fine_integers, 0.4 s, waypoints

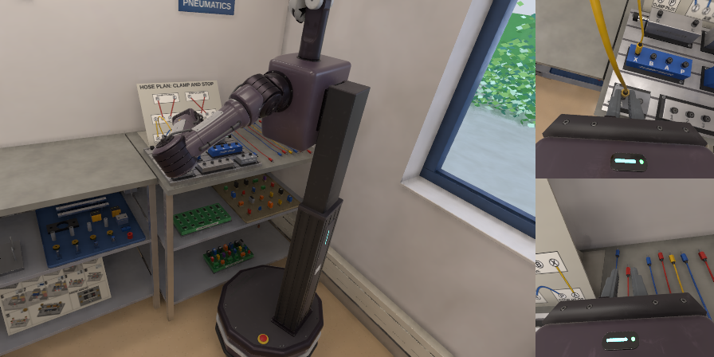R 597 -393 948, 80 -22 -56, -31 -95 -7, 22. L 452 186 943, 56 -10 -82, -17 -98 0, 13. Base. Camera -458 1032 1612, 43 -75 -51, -82 -56 14
59733,-39277,94819,26562,-4795,14241,2160,45199,18562,94283,29392,-2583,9229,1258,0,0,0

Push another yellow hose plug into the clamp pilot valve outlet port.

64517,-40876,88970,26151,-4586,13603,2160,45185,18584,94289,29386,-2586,9234,0,3,1,3
